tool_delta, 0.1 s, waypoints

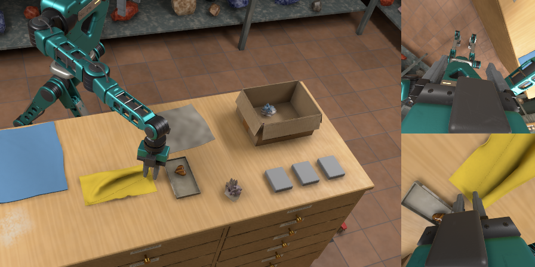R 12 1294 945, -2 99 -11, -98 1 21, 23. L -120 1002 1471, 0 100 0, -42 0 -91, 94. Camera 1319, 10 74 66, 99 -14 0

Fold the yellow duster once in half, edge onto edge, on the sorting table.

R499500512500500500500 L500501500
